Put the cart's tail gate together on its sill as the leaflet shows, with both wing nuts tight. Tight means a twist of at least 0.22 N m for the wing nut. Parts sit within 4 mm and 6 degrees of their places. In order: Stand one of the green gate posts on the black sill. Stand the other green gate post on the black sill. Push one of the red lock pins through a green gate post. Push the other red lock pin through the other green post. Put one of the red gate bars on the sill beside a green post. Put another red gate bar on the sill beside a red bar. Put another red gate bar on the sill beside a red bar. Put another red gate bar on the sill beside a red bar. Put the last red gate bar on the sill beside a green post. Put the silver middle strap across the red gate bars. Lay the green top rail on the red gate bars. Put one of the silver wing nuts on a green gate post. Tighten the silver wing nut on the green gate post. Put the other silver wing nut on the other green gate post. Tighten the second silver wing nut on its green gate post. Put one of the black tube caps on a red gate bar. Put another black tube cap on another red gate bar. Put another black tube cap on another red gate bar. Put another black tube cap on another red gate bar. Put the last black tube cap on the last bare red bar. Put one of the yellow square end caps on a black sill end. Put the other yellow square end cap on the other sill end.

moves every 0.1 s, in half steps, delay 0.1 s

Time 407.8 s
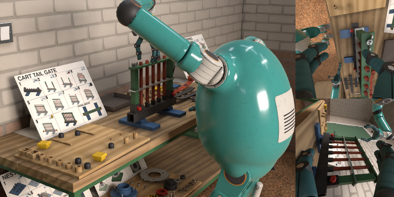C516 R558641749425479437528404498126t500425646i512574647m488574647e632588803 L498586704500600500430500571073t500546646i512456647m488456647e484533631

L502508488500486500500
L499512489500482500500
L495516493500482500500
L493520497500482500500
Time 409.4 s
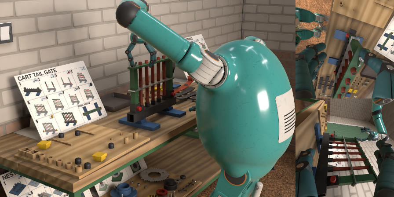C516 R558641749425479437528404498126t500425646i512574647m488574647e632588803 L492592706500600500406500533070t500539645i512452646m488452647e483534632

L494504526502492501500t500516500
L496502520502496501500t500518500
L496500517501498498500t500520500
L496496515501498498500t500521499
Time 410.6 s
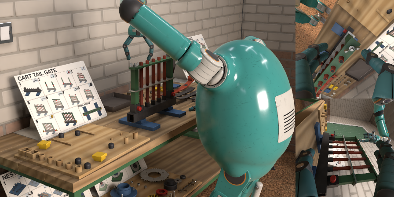C516 R558641749425479437528404498126t500425646i512574647m488574647e632588803 L489586711500600500400500499068t500543645i512458646m488457647e486530637

L485504506500464500500t500489500i500512500m500512500
L484502507502464501500t500489500i500512500m500512500
L485502509500464500500t500488500i500512500m500512500
L487500507500464500500t500489500i500511500m500512500
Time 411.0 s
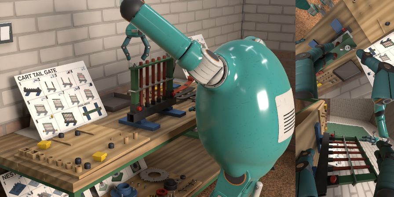C516 R558641749425479437528404498126t500425646i512574647m488574647e632588803 L486586712500600500404500472044t500532645i512471647m488470647e487530637

L487502507500466500500t500489500i500505500m500506500
L488502506500472500500t500496500i500505500m500506500
L492502504500478500500t500496500
L496500502500488500500t500498499i500503499m500504499
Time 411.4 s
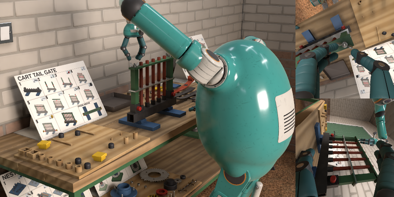C516 R558641749425479437528404498126t500425646i512574647m488574647e632588803 L484587714500600500413500451026t500522645i512479647m488479647e487529639

L500500500500496500500t500498500i500502500m500502500
Lt500498499i500502499m500503499
Lt500499500i500500501m500500501
Lt500498499i500502499m500503499
L498502499500494500500t500500501i500501500m500501500
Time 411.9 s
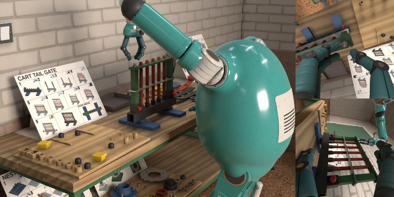C516 R558641749425479437528404498126t500425646i512574647m488574647e632588803 L484587714500600500415500447020t500520645i512482646m488482646e487529639

L498502499500484500500i500499500m500499500
L498500499500476500500i500499501
L500498500500470500500
L500500500500466500500
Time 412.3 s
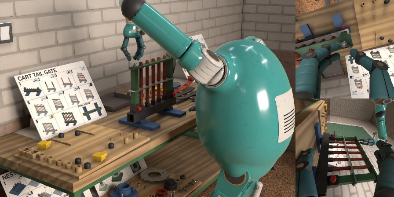C516 R558641749425479437528404498126t500425646i512574647m488574647e632588803 L483587714500600500421500439020t500520645i512482646m488482647e488529639

L498502499499464502500
L497502497499464502500e511488499
L498500499502466501500
L498500499502466501500
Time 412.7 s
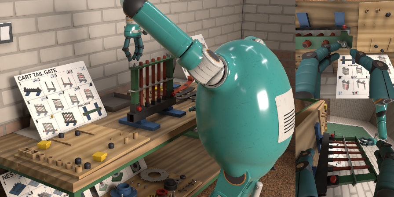C516 R558641749425479437528404498126t500425646i512574647m488574647e632588803 L483587713500600499440499420021t500520646i512481647m488482647e489527639

L497506497500466500500
L498502499500466500500
L500500500500466500500
L500502500500468500500
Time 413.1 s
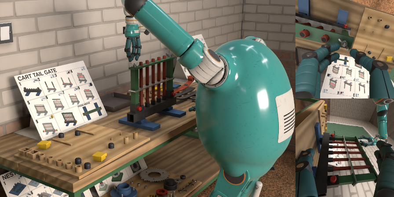C516 R558641749425479437528404498126t500425646i512574647m488574647e632588803 L483587713499600500463500407021t500520646i512481647m488482647e491525639

L498502499500472500500
L498506499500482500500
L500510500500492500500
L500512500
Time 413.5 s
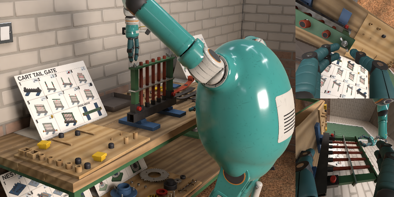C516 R558641749425479437528404498126t500425646i512574647m488574647e632587803 L482588713499600500482500402021t500520646i512481647m488482647e492524639

L500510500
L500510500
L500510500
L498510499
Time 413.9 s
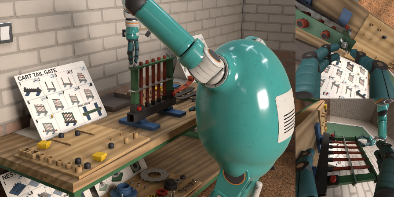C516 R558641749425479437528404498126t500425646i512574647m488574647e632587803 L482590713499600500483500401021t500520646i512481647m488482647e491525639

L498508499
L500508500
L500506500
hold
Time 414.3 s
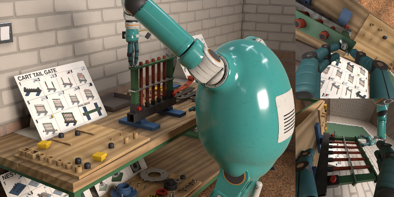C516 R558641749425479437528404498126t500425646i512574647m488574647e632587803 L482592713499600500483500401021t500520646i512481647m488482647e491525639

hold
L503500500
Lt500497500i500504500m500503500
L504500501500504500500t500497499i500503499m500503499
L504500501500508500500t500497500i500503500m500503500
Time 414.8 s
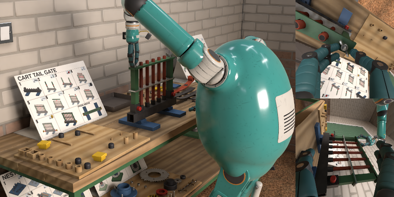C516 R558641749425479437528404498126t500425646i512574647m488574647e632587803 L483593713499600500483500401020t500519646i512482647m488482647e491525639

L503500500500512500500t500497499i500503499m500502499
L501500498500514500500t500499500i500501500m500501500
L501500498500516500500t500497499i500503499m500502499
L501500498500516500500t500500501i500500501m500500501
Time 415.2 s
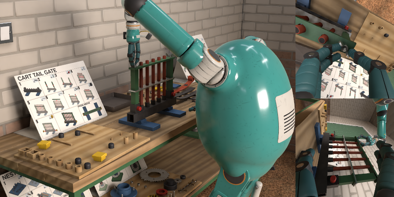C516 R558641749425479437528404498126t500425646i512574647m488574647e632587803 L483593713499600500475500403014t500516645i512485646m488485646e490526639

L500500500500518500500t500499500i500502500m500501500
L500500500500518500500t500496498i500505498m500503499
L500500500500518500500t500495498
L500500500500518500500t500496498i500505498m500502499
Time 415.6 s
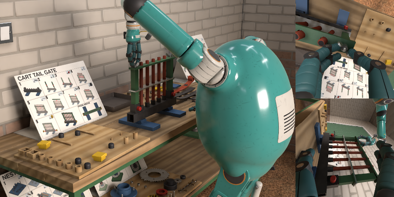C516 R558641749425479437528404498126t500425646i512574647m488574647e632587803 L483593713499600500462500407013t500516645i512484647m488486646e489527639

L502500501500520500500t500497499
L502500501500518500500t500496499i500506498
L502500501500514500500i500507498m500501500
L500500500500510500500t500494498
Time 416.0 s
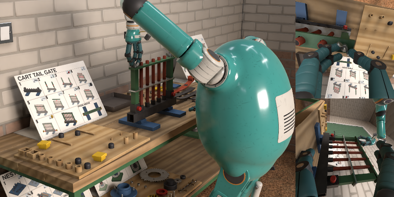C516 R558641749425479437528404498126t500425646i512574647m488574647e632587803 L483593713499600500450500413013t500516645i512483647m488488645e489527639

L500500500500508500500
L501500498500506500500t500495498i500506498
L501500498500506500500t500497499m500499500
L500500500500508500500t500498499i500505498
